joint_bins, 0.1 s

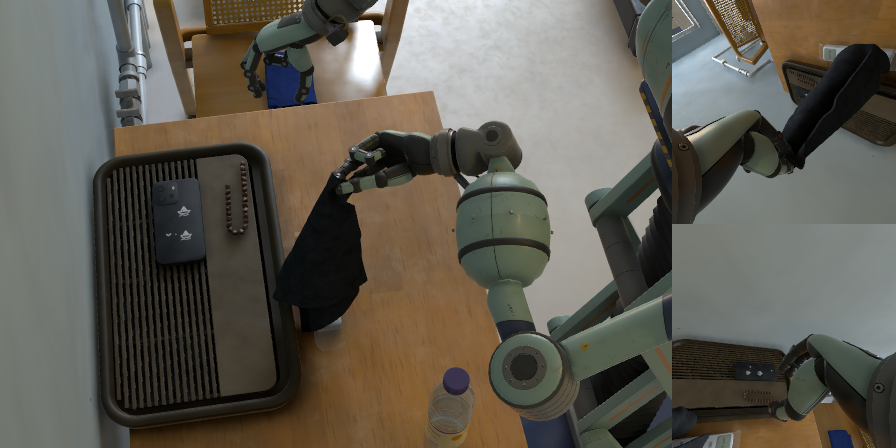R joints 89 56 -87 107 56 -72 85, 611 -256 332, 7 22 -97, 91 -41 -3, 47, tips 15 16 124, 24 78 125, 6 78 125, -10 40 66. L joints 63 12 -83 116 -3 -86 -32, 545 -66 339, 95 30 -9, -23 87 44, 0, tips 15 -39 125, 24 -50 125, 7 -49 126, -10 -43 56. Torso joints 481. Camera 691 818 1578, -8 -55 -83, -99 15 0

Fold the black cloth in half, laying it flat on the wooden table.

123 136 130 129 133 143 119 125 128 128 128 128 128 128 128 128 128 128 128 128 132 131 132 131 145 133 120 0 128 128 128 128 128 128 128 128 128 128 128 128 128
